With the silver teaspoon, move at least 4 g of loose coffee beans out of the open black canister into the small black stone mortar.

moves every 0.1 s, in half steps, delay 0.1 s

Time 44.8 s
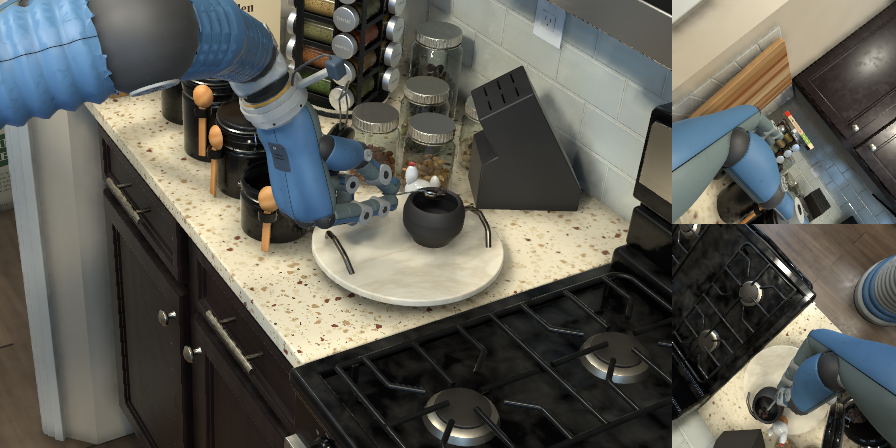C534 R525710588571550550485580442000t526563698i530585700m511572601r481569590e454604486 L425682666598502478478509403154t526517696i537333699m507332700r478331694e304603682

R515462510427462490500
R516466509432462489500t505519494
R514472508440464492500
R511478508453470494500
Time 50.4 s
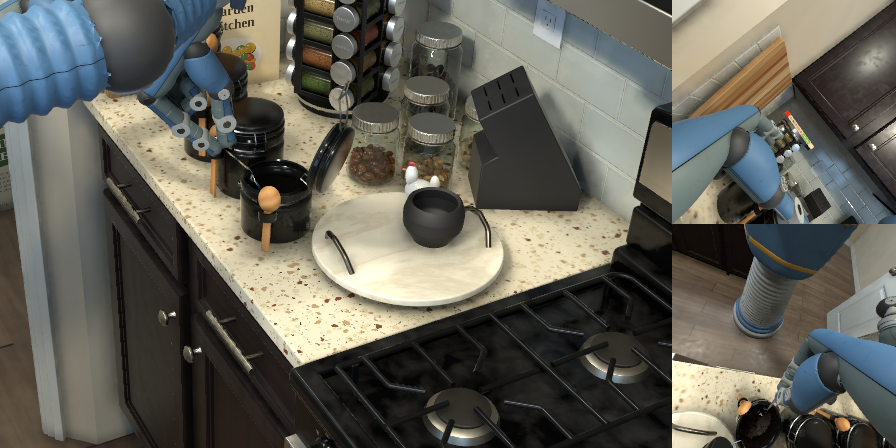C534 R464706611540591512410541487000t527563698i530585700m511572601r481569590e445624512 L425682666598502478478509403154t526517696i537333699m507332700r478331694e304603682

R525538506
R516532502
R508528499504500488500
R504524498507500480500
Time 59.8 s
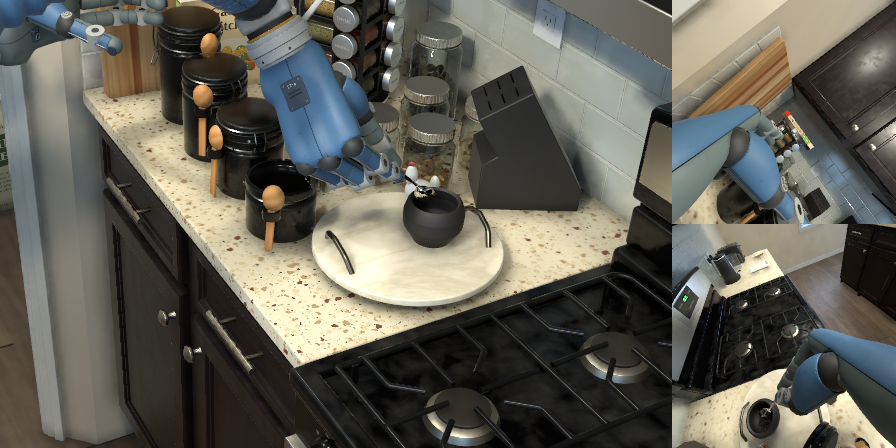C534 R523699587562570535503543410000t527563698i530585700m511572601r481569590e439590507 L425682665597501478478509403154t526517696i537333699m507332700r478331694e304603682

R400518454537516489500e492438460
R387536452538512485500
R378548450538510481500
R376556446538510481500e491480496
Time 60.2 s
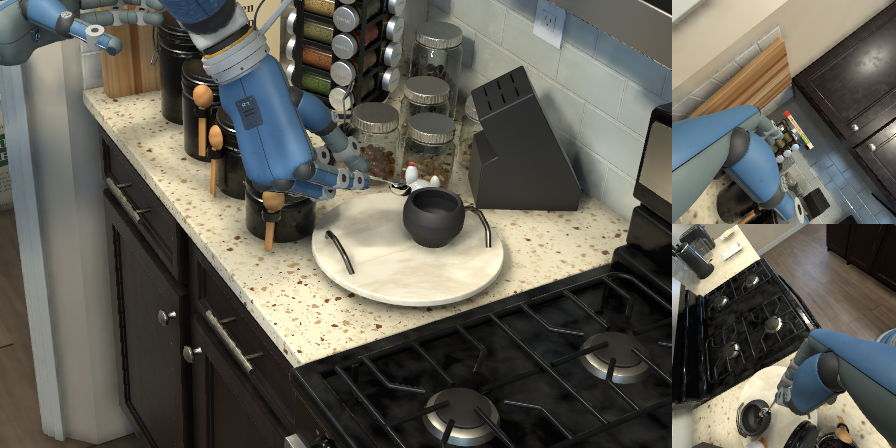C534 R509701581571556543500562421000t527563698i530585700m511572601r481569590e435578501 L425682665598501478478509403154t526517696i537333699m507332700r478331694e304603682

R375560448538508481500e519518487
R376556456538508485500e533540489
R377546469539510491500
R377524494536512501500
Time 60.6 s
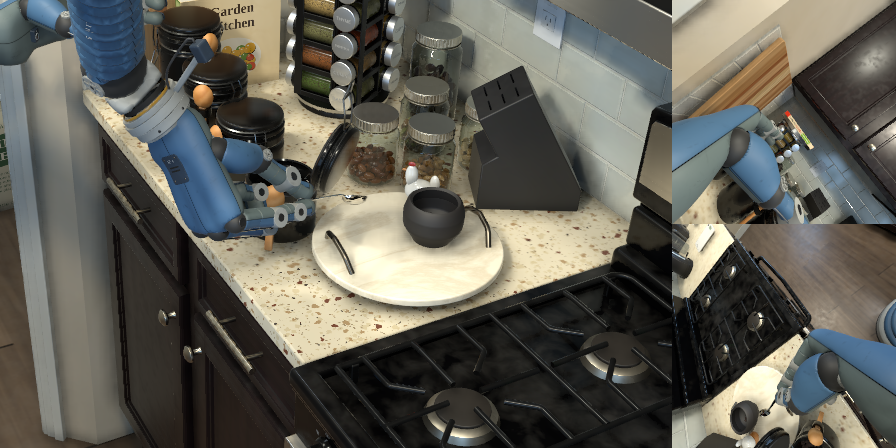C534 R490710574578536551506577436000t527563698i530585700m511572601r481569590e437580500 L425682665597502478478509403154t526517696i537333699m507332700r478331694e304603682

R377496521532516513500
R377472545526520526500
R380456562523522533500
R394448567521520539500t503519494
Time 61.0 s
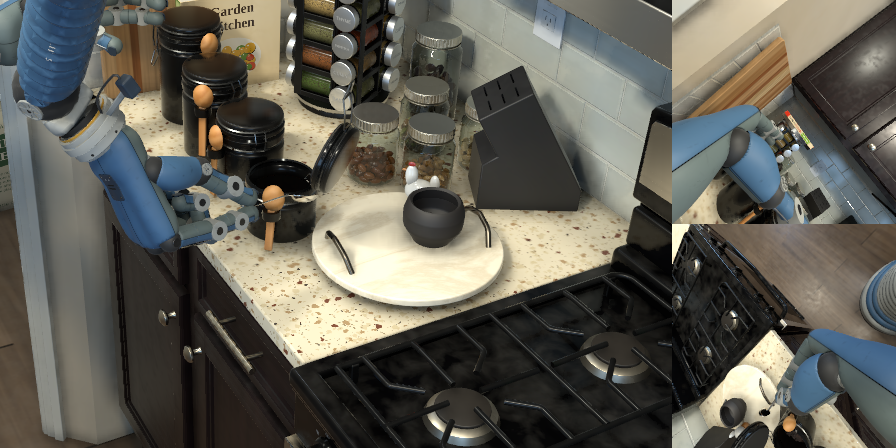C534 R470710577581532550495587451000t527563698i530585700m511572601r481569590e436579501 L425682666598501478478509403154t526517696i537333699m507332700r478331694e304603682

R416446560519516543500
R450446550514510546500
R483448537509502550500
R510452531503498551500
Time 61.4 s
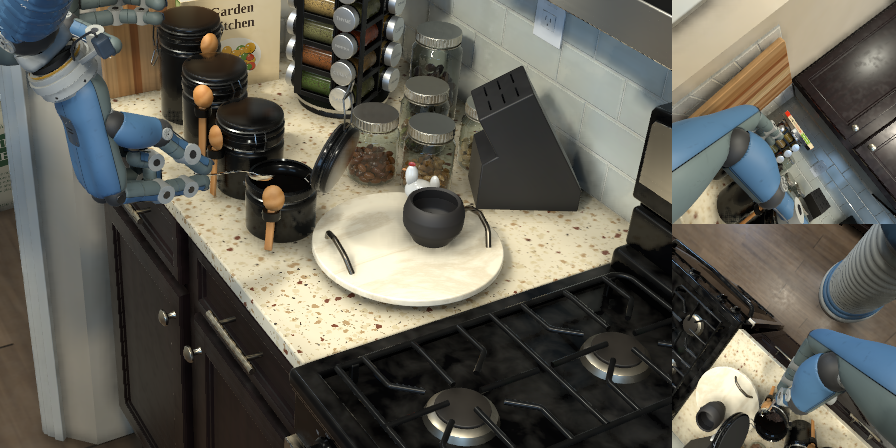C534 R456703586576547545471587460000t527563698i530585700m511572601r481569590e439577494 L425682666598502478478509403154t526517696i537333699m507332700r478331694e305603682

R526454529500494552500
R536458533499494550500
R541460536494496550500
R543472540492498546500
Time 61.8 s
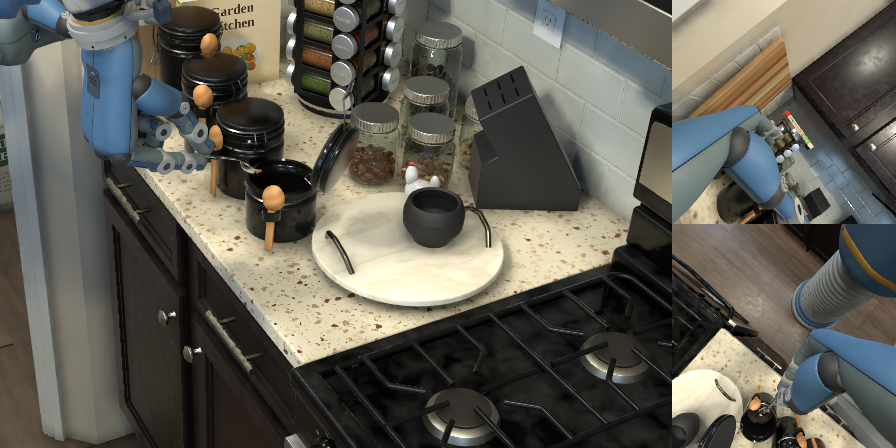C534 R459698591559567545448574458000t527563698i530585700m511572601r481569590e447584484 L425682665598502478478509403154t526517696i537333699m507332700r478331694e304603682

R542488545488500541500
R541512549486500534500
R542532552483500527500
R540544551482500522500
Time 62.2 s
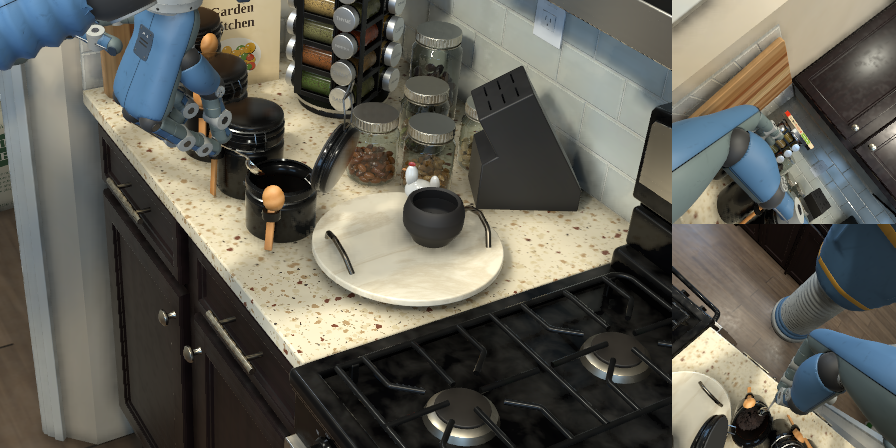C534 R464697598540583539432555452000t527563698i530585700m511572601r481569590e449597493 L425682666598502478478509403154t526517696i537333699m507332700r478331694e304603682

R536548545482502519500
R531546539482502519500
R526540533484502516500
R521538529486500512500
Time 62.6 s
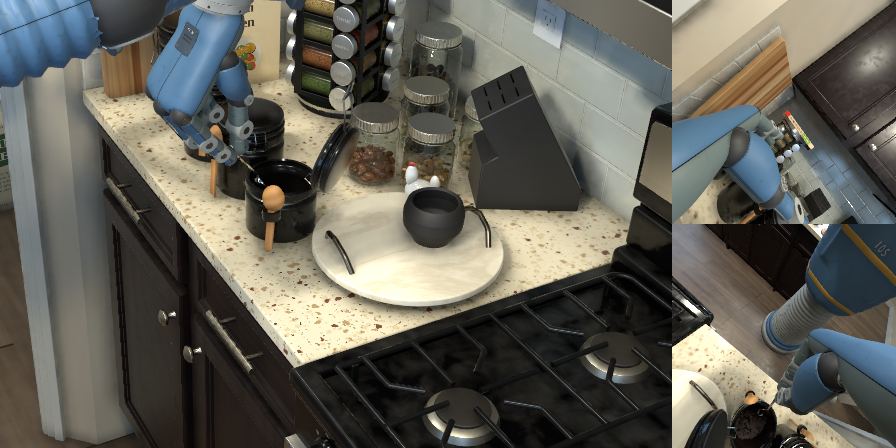C534 R470706605527592528425539446000t527563698i530585700m511572601r481569590e443612512 L425682666598502478478509403154t526517696i537333699m507332700r478331694e304603682

R515534523490500507500
R511532515
R509528509502500494500
R505524503508500489500
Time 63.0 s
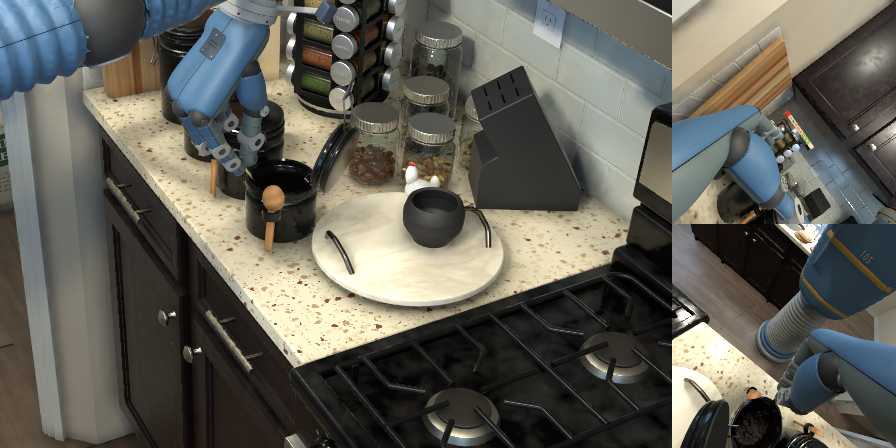C534 R472712609521595521423529444000t527563698i530585700m511572601r481569590e436622524 L425682666598502478478509403154t526517696i537333699m507332700r478331694e304603682

R506520499513500485500
R505516496517500483500
R507512497518500486500
R510506500515500489500
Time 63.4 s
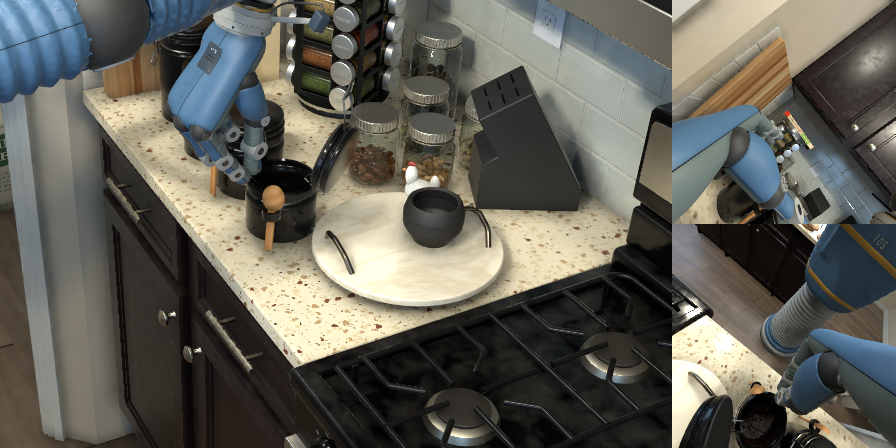C534 R474716610529592527426539446000t527563698i530585700m511572601r481569590e441617516 L425682665598502478478509403154t526517696i537333699m507332700r478331694e304603682

R513504502512500494500
R519502504508498496500
R519500504507498497500
R516500502506500495500
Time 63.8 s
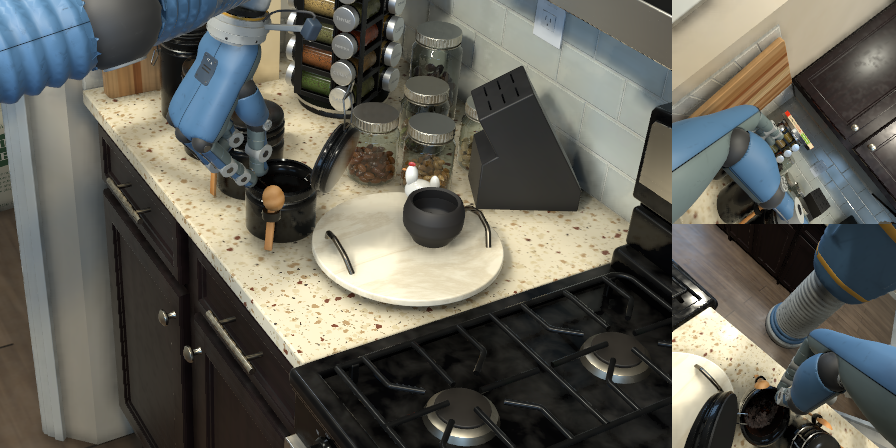C534 R476717611533588533428546448000t527563698i530585700m511572601r481569590e443617513 L425682666598502478478509403154t526517696i537333699m507332700r478331694e304603682

R510498500507500493500
R506500495510500490500
R503500492514500488500
R499500487515500486500
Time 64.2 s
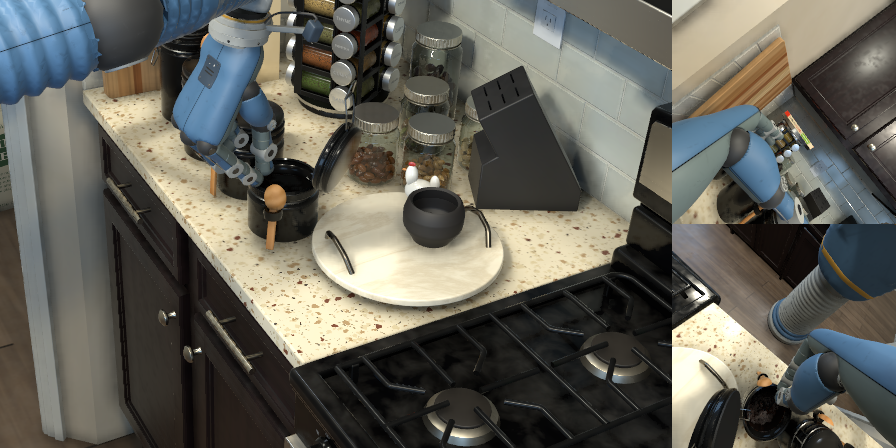C534 R478717612536586536430551450000t527563698i530585700m511572601r481569590e445614509 L425682665598502478478509403154t526517696i537333699m507332700r478331694e304603682

R492500484518500486500
R487500481519500484500
R482500477524500480500
R475502473526498477500
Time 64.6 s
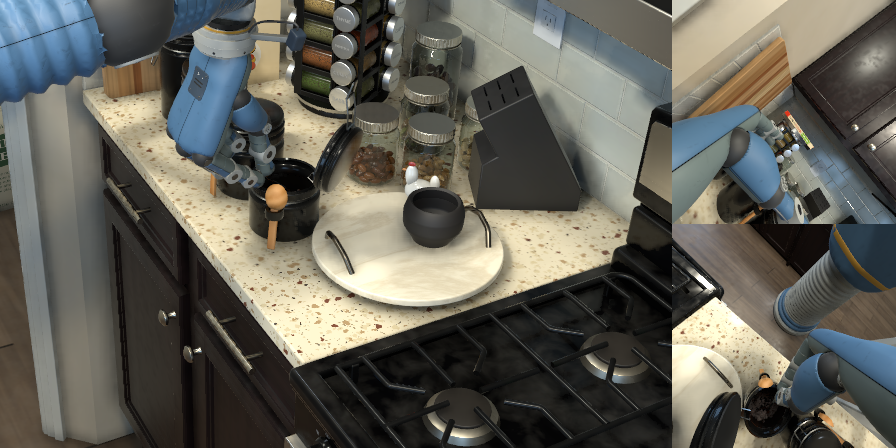C534 R477718610545578543435562456000t527563698i530585700m511572601r481569590e449608500 L425682665597502478478509403154t526517696i537333699m507332700r478331694e304603682

R472506470529500474500
R469512468530500472500e510466451
R469518471532500472500e507474463
R471520475532500472500e502478477
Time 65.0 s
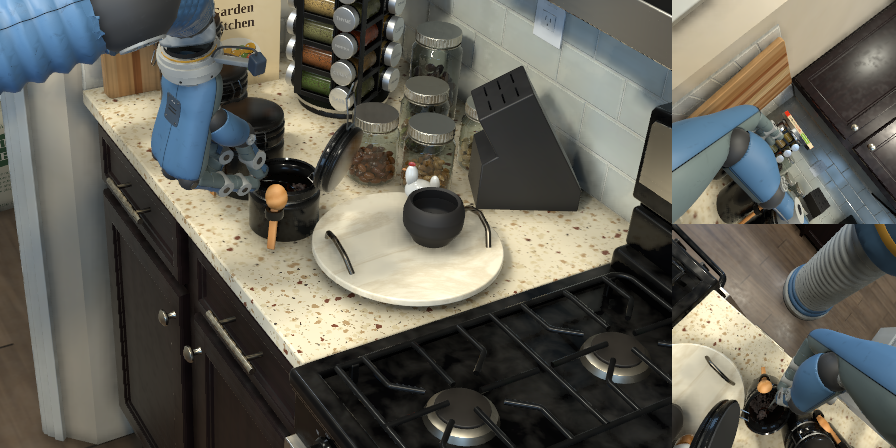C534 R475718607557561555447578468000t527563698i530585700m511572601r481569590e451599490 L425682665597501478478509403154t526517696i537333699m507332700r478331694e304603682

R473520479531500473500e500488490
R474520481529502474500e504510498
R476522483526502474500
R477524484527504472500
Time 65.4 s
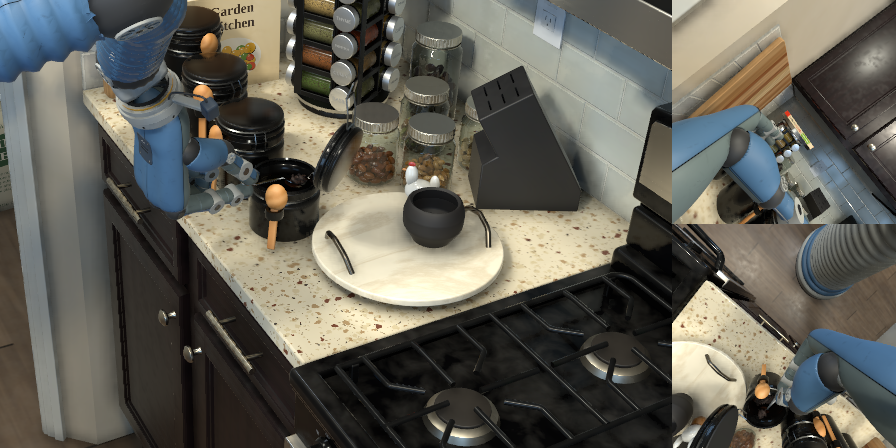C534 R472721605566540563461590483000t527563698i530585700m511572601r481569590e451598488 L425682666598502478478509403154t526517696i537333699m507332700r478331694e304603682

R479522488528506471500
R479514492531506470500
R479504495528508471500
R482496497525508476500
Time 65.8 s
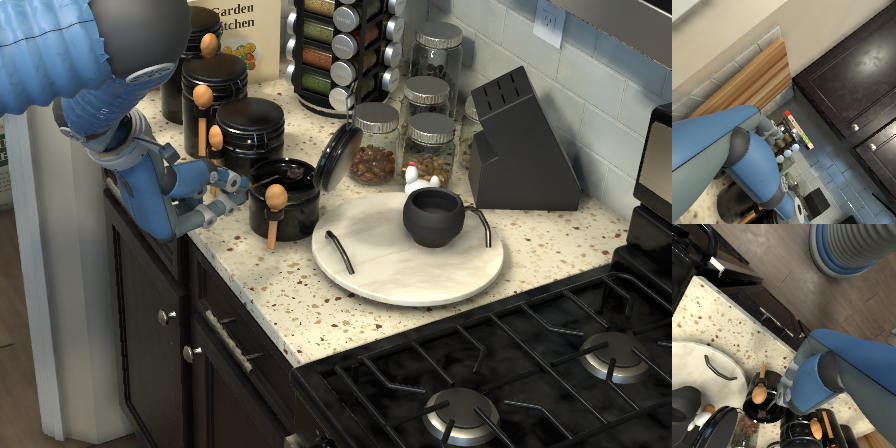C534 R469723604573520565475597499000t527563698i530585700m511572601r481569590e455612487 L425682665598502478478509403154t526517696i537333699m507332700r478331694e304603682

R485492497517506483500
R491492496511504488500
hold
hold
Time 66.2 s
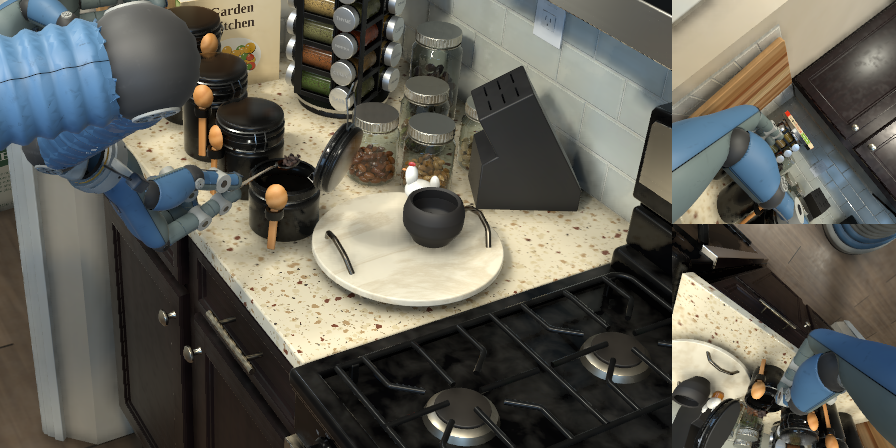C534 R467722603576506564485598509000t527563698i530585700m511572601r481569590e456618488 L425682666598502478478509403154t526517696i537333699m507332700r478331694e304603682

hold
hold
hold
hold
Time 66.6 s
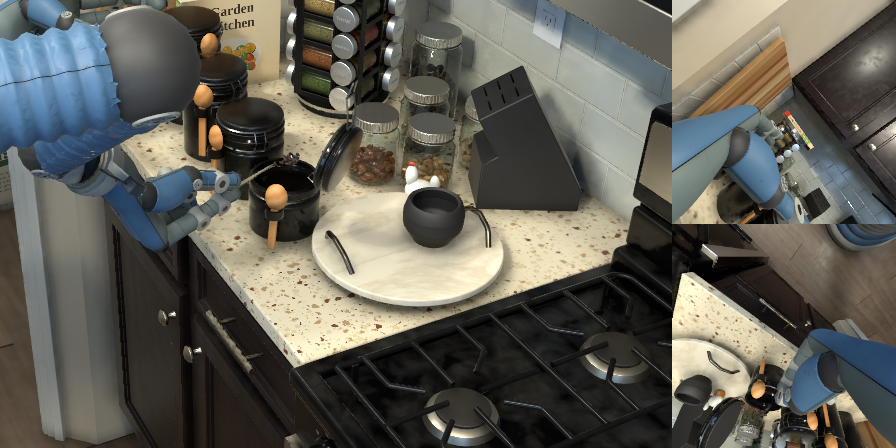C534 R467722603577505564485599509000t527563698i530585700m511572601r481569590e456618488 L425682665598502478478509403154t526517696i537333699m507332700r478331694e304603682

hold
R497492490500502500500
R493488483
R486478468500504500500
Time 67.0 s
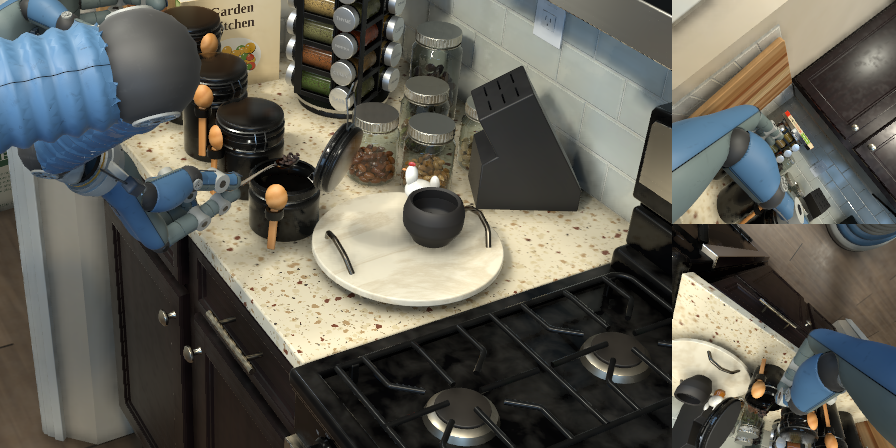C534 R467722603577506564485599509000t527563698i530585700m511572601r481569590e456618488 L425682666598502478478509403154t526517696i537333699m507332700r478331694e304603682

R482472453498506499500
R481464437498510499500e500474486
R487460425500512497500e503470475
R503458416500514497500
